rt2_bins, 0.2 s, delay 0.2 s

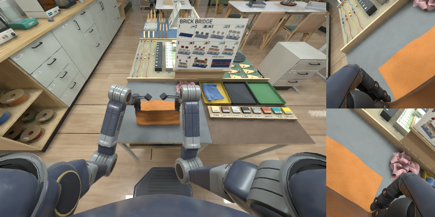R 482 -86 117, -12 0 -99, 99 0 -12, 0, tips 14 40 126, 24 50 125, 8 52 127, -10 43 56, -22 42 51. L 481 151 116, -12 0 -99, -99 0 12, 0, tips 15 -39 125, 24 -48 125, 4 -47 126, -10 -43 56, -22 -42 51. Base. Head 0 54. Camera 106 1 643, 58 0 -81, 0 -100 0

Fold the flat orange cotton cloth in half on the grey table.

0 144 128 121 128 145 128 255 128 128 128 128 128 128 128 128 128 128 128 128 128 128 128 143 128 121 128 144 128 255 128 128 128 128 128 128 128 128 128 128 128 128 128 128 128 128 128 128 128 128
